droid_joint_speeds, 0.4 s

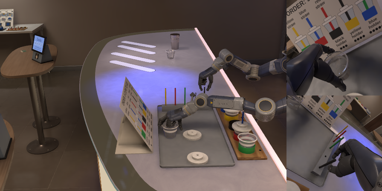R joints 54 66 -58 95 50 -82 20, 570 -285 142, 7 1 -100, 100 6 7, 11, tips 15 28 125, 15 65 125, 7 43 74, -10 40 66, -21 39 59. L joints -3 76 -53 21 41 -40 26, 803 44 63, 21 -18 -96, -98 1 -21, 96, tips 15 12 123, 23 -104 125, 6 -106 126, -10 -40 66, -21 -39 59. Torso joints 621. Base. Camera 905 1629 917, 2 -92 -39, -100 -1 -4

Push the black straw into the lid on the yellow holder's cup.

[0.00, 0.00, 0.00, -0.01, 0.00, 0.01, 0.00, 0.99, 0.000, 0.018, 0.000, 0.001, -0.018, -0.001, 0.000, 0.000, 0.000, 0.000, 0.000, 0.000, 0.000, 0.000, 0.000, -0.01, 0.00, 0.00, -0.02, 0.01, 0.01, -0.01, 0.06, 0.000, -0.011, 0.004, 0.003, 0.005, 0.002, 0.000, 0.043, 0.000, 0.000, 0.000, 0.000, 0.000, 0.000, 0.000, 0.000, 0.000, 0.000, 0.000]
